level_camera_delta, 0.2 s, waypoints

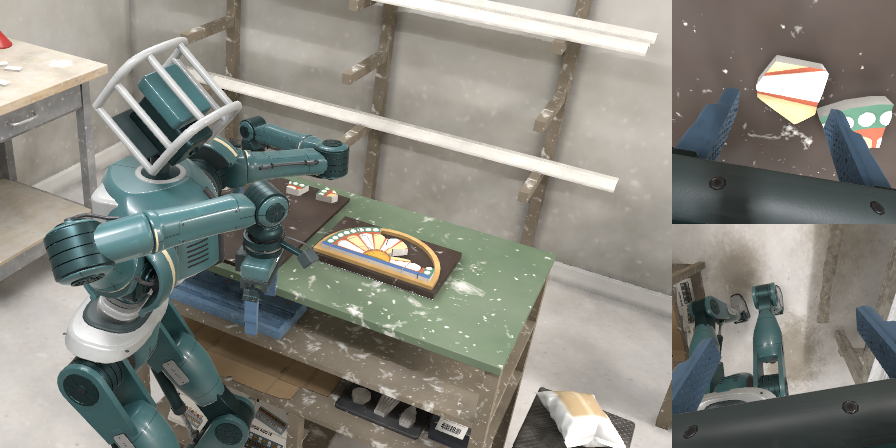R -63 828 1126, 0 100 0, -20 0 -98, 110. L -153 1072 1987, 0 100 0, 75 0 67, 69. Base. Camera 1965, 4 50 87, 100 -8 0

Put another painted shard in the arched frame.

L499500501500500500500 B500500500
